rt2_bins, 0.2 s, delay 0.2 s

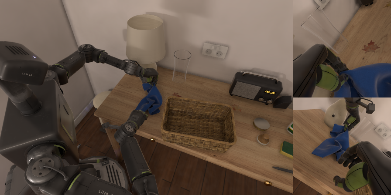R 392 15 101, 22 26 -94, 59 73 34, 30, tips 15 24 124, 21 69 125, 4 70 125, -13 70 121, -28 72 109. L 591 253 101, 20 3 -98, -97 -16 -20, 0, tips 13 -36 123, 22 -48 125, 5 -48 126, -13 -47 121, -28 -49 109. Camera 263 -506 863, 23 64 -73, 93 -36 -3

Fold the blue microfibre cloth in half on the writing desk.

0 128 128 128 128 128 128 176 128 128 128 128 128 128 128 128 128 128 128 128 128 128 128 130 130 120 128 128 130 255 128 128 128 128 128 128 128 128 128 128 128 128 128 128 128
